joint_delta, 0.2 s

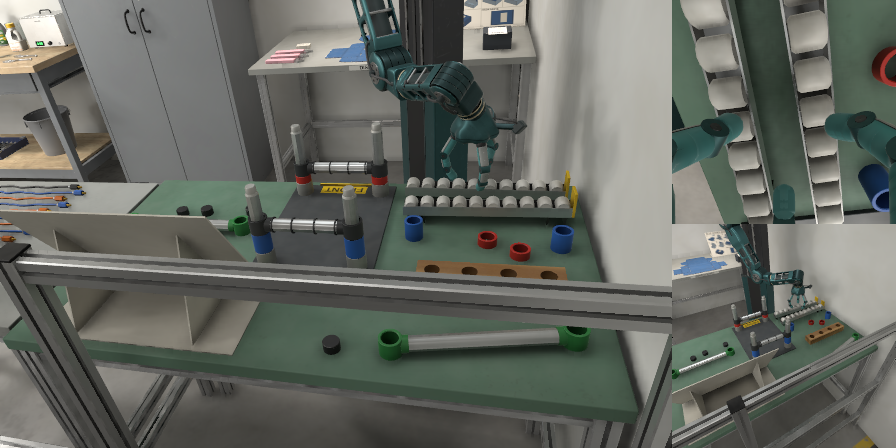R joints -94 23 82 42 -112 88, -15 400 97, 0 0 -100, 94 33 0, 70, tips 0 -43 153, 38 22 153, -37 21 152. Torso joints 811. Base. Camera 537 1296 664, -20 -82 -54, -94 31 -11

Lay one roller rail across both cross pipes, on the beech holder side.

R501500499500500499501t500500500i500500500m500500500 B541502566
